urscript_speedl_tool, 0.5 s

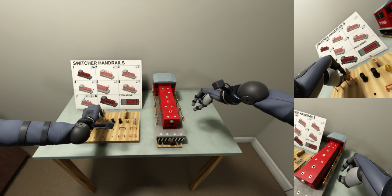R 220 398 405, -42 90 4, -2 -5 100, 4, tips 15 32 125, 16 60 125, 6 43 74, -10 40 66, -21 39 59. L -239 498 431, -1 88 47, 14 47 -87, 0, tips 15 -40 124, 16 -54 126, 6 -44 66, -10 -41 60, -21 -40 54. Base. Camera 1375, 0 65 76, 100 0 0

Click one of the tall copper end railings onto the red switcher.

speedl(in_tool([0.000, 0.000, 0.000, 0.00, 0.00, 0.00]), a=5) # right
rq_move(243) # right
set_thumb([0.000, 0.000, 0.000]) # right
set_index([0.000, 0.000, 0.000]) # right
set_middle([0.000, 0.000, 0.000]) # right
set_ring([0.000, 0.000, 0.000]) # right
set_little([0.000, 0.000, 0.000]) # right
speedl(in_tool([0.003, -0.013, -0.024, 0.00, 0.00, 0.00]), a=5) # left
rq_move(255) # left
set_thumb([0.000, 0.000, 0.000]) # left
set_index([0.000, 0.000, 0.000]) # left
set_middle([0.000, 0.000, 0.000]) # left
set_ring([0.000, 0.000, 0.000]) # left
set_little([0.000, 0.000, 0.000]) # left
set_base([0.000, 0.000, 0.000])
